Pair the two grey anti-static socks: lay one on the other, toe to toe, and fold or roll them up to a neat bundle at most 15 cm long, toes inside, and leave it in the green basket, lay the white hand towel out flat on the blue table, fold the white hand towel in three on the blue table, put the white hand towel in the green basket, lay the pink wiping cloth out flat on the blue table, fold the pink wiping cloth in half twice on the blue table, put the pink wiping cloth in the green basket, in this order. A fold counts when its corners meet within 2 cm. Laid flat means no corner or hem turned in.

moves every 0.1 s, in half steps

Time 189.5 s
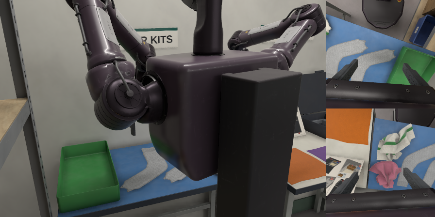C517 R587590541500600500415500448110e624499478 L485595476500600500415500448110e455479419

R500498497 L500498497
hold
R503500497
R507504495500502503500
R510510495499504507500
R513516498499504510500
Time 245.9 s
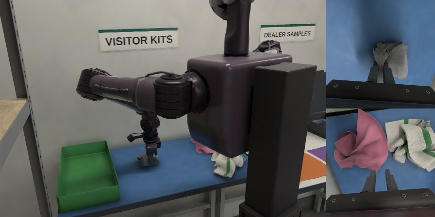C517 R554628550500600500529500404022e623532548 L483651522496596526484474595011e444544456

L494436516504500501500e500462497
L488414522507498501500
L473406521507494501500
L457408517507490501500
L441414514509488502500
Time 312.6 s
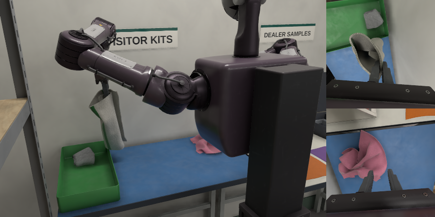C517 R569625552500600500529500404034e637529538 L439571524500596529499471596006e441515430

hold
hold
L479498502501492499500
L452498508503484500500
L428500513504478501500
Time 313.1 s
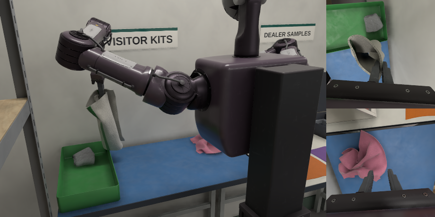C517 R569625552500600500529500404034e637529538 L431571525497595530492470595006e441515431

L411500516504472501500
L406506516504472501500
L411514516506474503500e504500531
L428534507504482501500
L449554494500490500500
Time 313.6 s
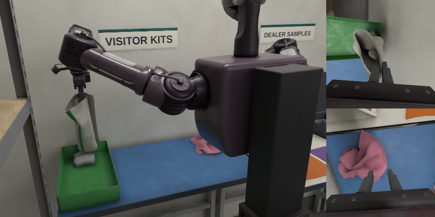C517 R569625552500600500529500404034e637529538 L408577529491594532472467590006e441516437

L475566471497494500500
L499570450494498500500
L516570436493500499500
L524568427491498498500
L528566425494498497500
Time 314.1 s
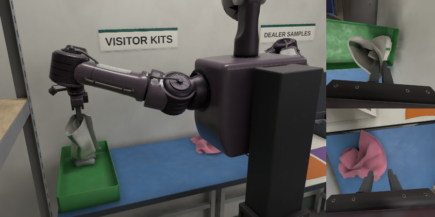C517 R569625552500600500529500404034e637529538 L409597514491596526469473591006e437526427

L528568425496500499500
L528568425494500497500
L528570425494500497500
L525572428494500497500
L526572431494500497500
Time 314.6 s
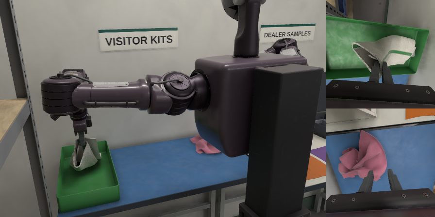C517 R569625552500600500529500404034e637529538 L416617494493597521469478592006e436541409

L524576433494500497500
L524578435494500497500
L523578437493500499500e510522466
Re494498500 L522576438e512508470
L521568445496500499500e512504475
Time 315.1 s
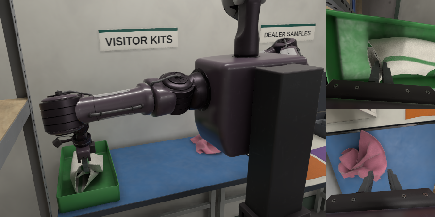C517 R569625552500600500529500404034e636529538 L421639477495599516469483593006e440549397

L520566443e510506477
L518550454e509500478
L515538460
L514530464
L513528468
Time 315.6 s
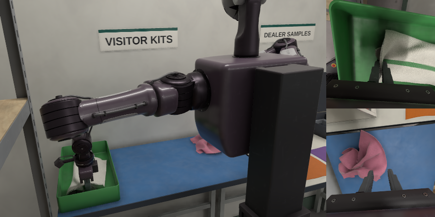C517 R569625552500600500529500404034e636529538 L425652466495599516469484594006e444550390

L510522471
L508516477497500500506
L506512484
hold
hold
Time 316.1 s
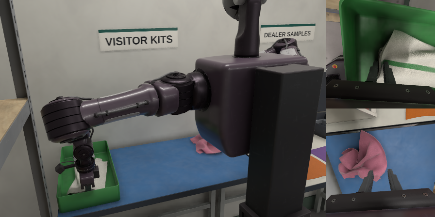C517 R569625552500600500529500404034e636529538 L426655462495599515469484594013e445550388

L501500496499500499509
L503500494
L500494497
L501482496
L503468494497500500500
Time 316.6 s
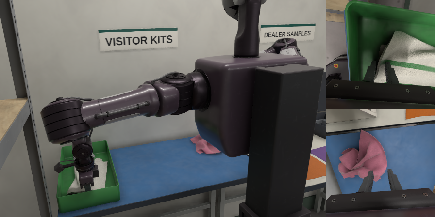C517 R569625552500600500529500404034e636529538 L427652461495599514469485594022e446551386

L504442496496500499500
L504420496494500497500
L503410500491500498500
L501410501491500498500
L501426501493500499500
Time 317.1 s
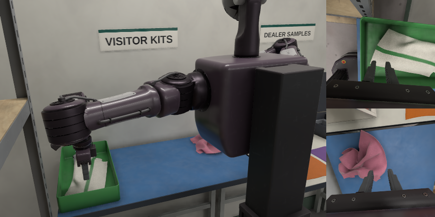C517 R569625552500600500529500404034e636529538 L427631461497600509469491595022e447550385

L501444501494500497500e489486515
L503468500e489488515
L503488500e493490507
Le497498506
hold
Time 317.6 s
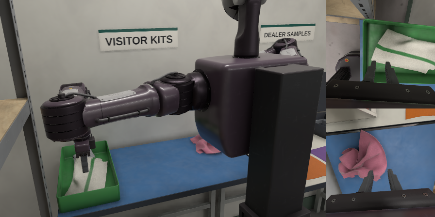C517 R569625552500600500529500404034e636529538 L427625461498600507469493595022e446548386

hold
L509506508499502499540
L515512522500506497540
L523520534498510496540
L529524543497512494540
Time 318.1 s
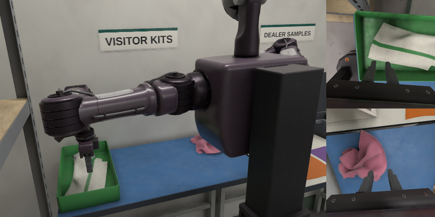C517 R569625552500600500529500404034e636529538 L430629467501600505474495596024e443548391

L532526545497512492540
L532526545497512492540
L530526544498512493540
L529524543498512493529
L525520534498510496500
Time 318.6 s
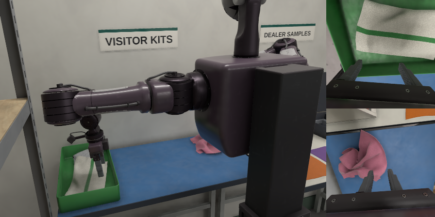C517 R569625552500600500529500404034e636529538 L438637479509600502485500599089e437547406

L519512526500508497500
L510506512
hold
hold
hold
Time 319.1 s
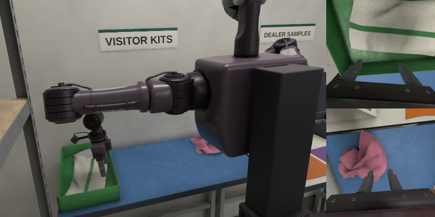C517 R569625552500600500529500404034e637529538 L439638482510599501488500599090e436547411

hold
hold
L503496500
L503496500
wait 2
L504520498
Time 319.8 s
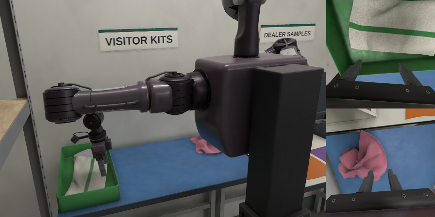C517 R569625552500600500529500404034e636529538 L439638482510599502488500599090e436547411

L508544497
L510558495
L507562495
L507550495
L504534496
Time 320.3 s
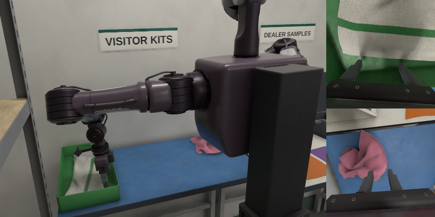C517 R569625552500600500529500404034e636529538 L441653482511599501488500599090e435550415

L500518497
L496508499500498500500
L489502498500496500500
L484500496500494500500
L481500496499492501500
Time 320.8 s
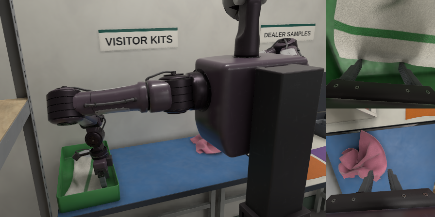C517 R569625552500600500529500404034e637529538 L439656481511599502485500599089e435551415

L481500496499492501500
L484500496500492500500
L490496496499494499500
L497490497
L504478498499498501500
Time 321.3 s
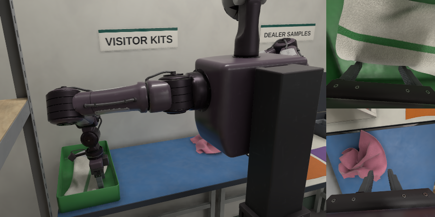C517 R569625552500600500529500404034e636529538 L435655481511599501480501598089e435550415

L507460498
L506444497
L503432500
L501430499
L503440500
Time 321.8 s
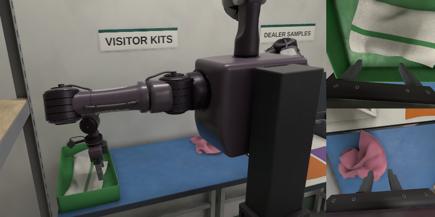C517 R569625552500600500529500404034e637529538 L436640481510599501479501598090e436548410

L503454500
L501474499
hold
hold
hold
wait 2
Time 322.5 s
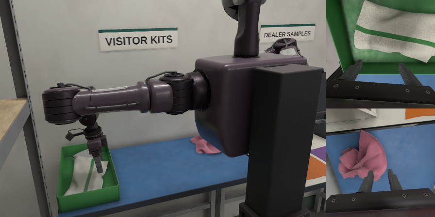C517 R569625552500600500529500404034e636529538 L436634481510599501479501598090e436547409

R510498495500496500500 L525496512501498501460
R517496494500494500500 L546496526501496501460
R524494492500492500500 L567494540500494503460
R528494488500488500500 L581494551500494503500e488496563
R529494486500488500500 L590494556500492503460e490494575
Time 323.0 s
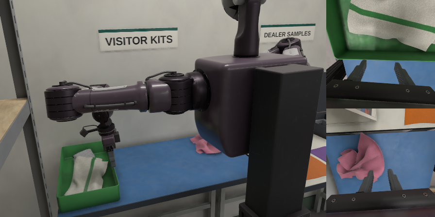C517 R573624550500600500536500407034e641529537 L449633489509600502475500597061e435547417

R529494486500488500500 L591494557500492503472e495496582
R529494486500486500500 L594494554500492503500e499498589
R529492486500488500500 L593492556500492503500e507486596
R529492486500488500500 L593492556501492501500
R529494486500486500500 L593494556501492501500e528458608
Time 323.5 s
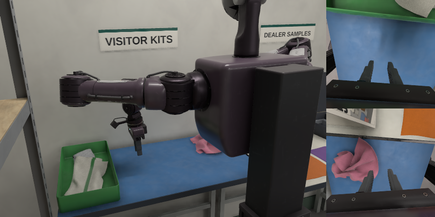C517 R581622547500600501547500412034e649529533 L475632506506600503468499595033e436545442

R531496485500488500500 L591498554500492503500e538460612
R532498486500488500500 L589498557500492503500e547474606
R529502486500488500500 L591504554499492501500e555486603
R526506486500488500500 L590506556501492501500e563490597
R528512485499486499500 L590512553501492501500e564508587
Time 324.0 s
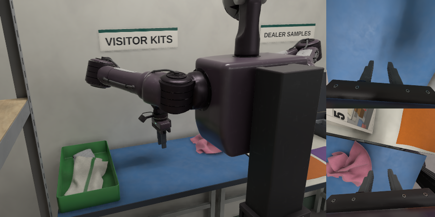C517 R589623544500600500557501418034e657530528 L500632522503600502460499592033e450537471

R528512485499486499500 L588514555501492501500e570518581
R526512486500488500500 L588514555503492503500e581518578
R528512485500488500500 L590514553502492504500e585516570
R528512485500488500500 L591512554501492501500e592514563
R526512483500488500500 L588514555501492501500e597506554
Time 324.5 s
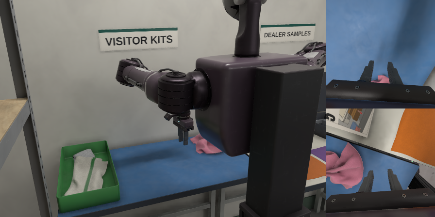C517 R597627540500600500567500426034e664533523 L525637538500600503453498588033e472541491

R525512485500488500500 L584514553503494503500e607498547
R524510486501488499500 L580510549503494503500
R519508488501490499500 L565508541501494501500
R514506491500494500500 L548508528500496500500
R507504493 L523504513
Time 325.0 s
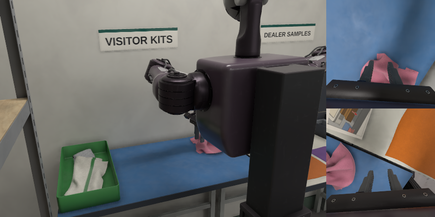C517 R603630538500600500574500433034e669537518 L545640551498600503448496585033e497544500

hold
L497498497
hold
hold
hold
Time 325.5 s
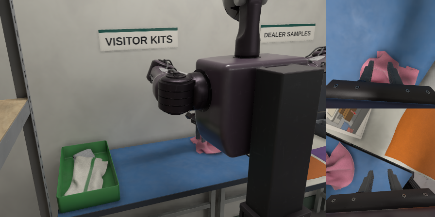C517 R603630537500600500574500433034e669538518 L546640551498600503448496585033e498544500

L498498496
hold
L496498496
hold
hold
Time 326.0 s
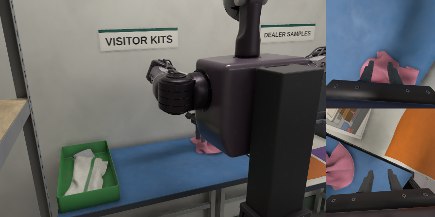C517 R603630537500600500574500433034e670538518 L546640551498600504448496585033e498544500

hold
L502518489497498500500
L505538480494498497500
L508552477491500495500
L507558474490500493500
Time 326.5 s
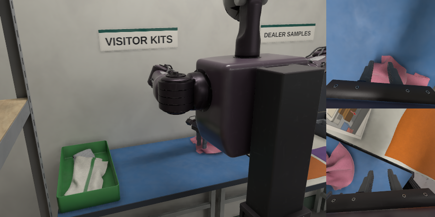C517 R603630537500600500574500433034e670538518 L547650547501600498448502585033e499549501

L506552479494500495500
L502538486497500497500
L495522487499500499500
L489510485
R494498497 L476506475e476496497
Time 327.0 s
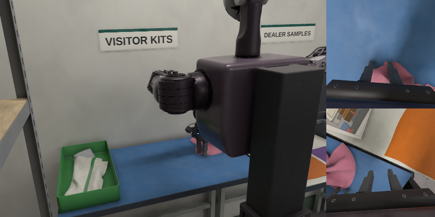C517 R603630537500600500574500433034e670538518 L547657544503600496448505585033e498555500

R489500498500504500500 L465506467
R479504497500510500500 L454506458
R470506494500514500500 L446506450
R462508494500518500500 L441506446
R459508495500520500500 L440506442
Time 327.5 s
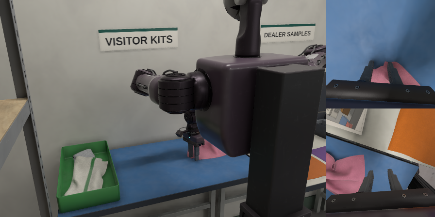C517 R596632537500600500565500424034e664536524 L534657533503600497448504585033e482552496

R457508493500522500500 L438506440e438492473
R459508492500522500500e456490533 L438506440e441490473
R460508493501522501500 L438506440
R459508495501522501500 L441506440
R460510493500520500500 L441506443
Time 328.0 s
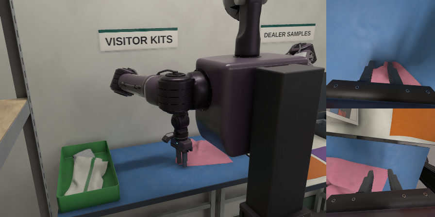C517 R584635535500600500548500412034e652534532 L519657518503600497448504585033e465550487

R462508494500518500500 L447504448
R472504495500512500500 L457496461
R483502495500508500500 L471484476499500501511
Re490504505 L482462499503500503500e490470490
R500500497 L488446516506500505500
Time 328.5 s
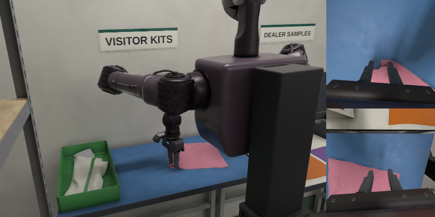C517 R579636535500600500540500408034e645535536 L510651513501600498448502585033e456545479

L490446526509500505500
L491456524509500505500
R499498499 L494474516
hold
L499498499
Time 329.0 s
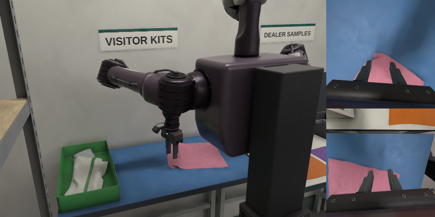C517 R579636535500600500540500408034e645535536 L508643517498600503448497585044e456540478

hold
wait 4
R497498497
hold
hold
hold
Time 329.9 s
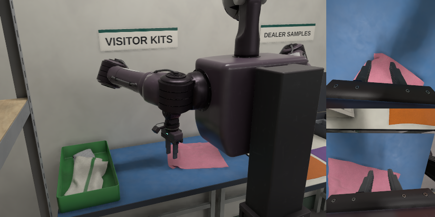C517 R579636535500600500540500408034e645535536 L508643517498600503448497585044e456540478

R491510481500510500510 L501502496500502500497
R481520461503522500500 L501506493
R471530443503532500500e453516522 L500510492500502500500
R465538432503538500504e436526525 L501514490500504500500
R468546438504536501500e436536522 L501524490501504501494
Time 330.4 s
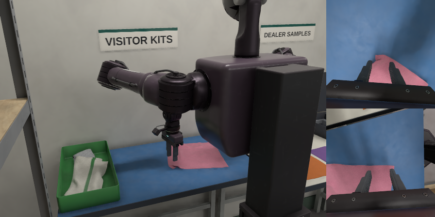C517 R572644522500600502515502401044e635539541 L508646516498600502450497587035e456541479

R474550449504530501500e440540518 L501532493
R485552467501518501500 L501540496501502499500
R492550485499508501500 L500546497
R500538494 L501536496
R501524499500500500494 L501522499500500500494
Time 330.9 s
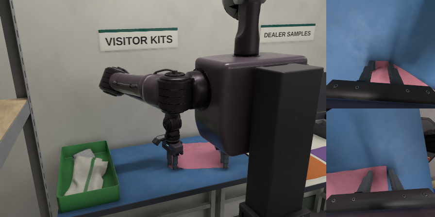C517 R569657516500600503502503400032e625549543 L509657515499600503451497587029e457547480

R500510500 L500510500
R500506503500500500493 L497506503500500500494
R499506507 L496506504
R499506507500500500494 L496506504500500500495
R500506508 L495504506
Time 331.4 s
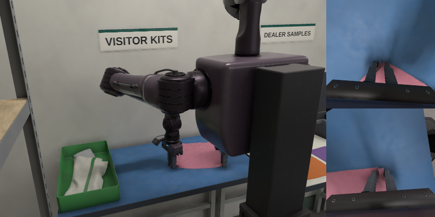C517 R569657517500600504502504400019e625550543 L508657516498600504451496587018e457548480

R500506506499500501494 L496504504500500500494
R500506508 L496506504
R502506507500500500495 L497506503497500500497
R500506508500500500500 L496504504
R502506507497500500497 L496506504500500500497
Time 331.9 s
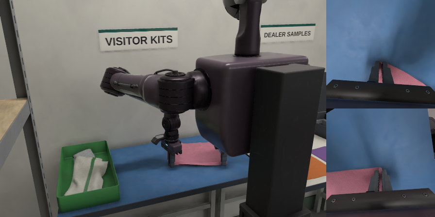C517 R568657519500600504502504400003e626549543 L507657518498600503451497587003e457548481

R500506508 L496506504
R502506507500500500500 L496504502
L496504502
R502506504
hold
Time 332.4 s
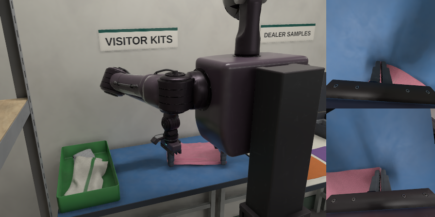C517 R568657520500600503502503400003e627549543 L507657519499600503452496587003e457548480

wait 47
R503502500 L499502499
R503498500 L499496499
R501490501 L499488499
R501482499 L500482497
R501486496
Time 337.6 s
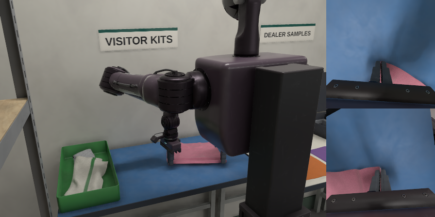C517 R568655521500600503502503400003e628548543 L507655519498600503451497587003e457547480

L500494497
hold
hold
hold
hold
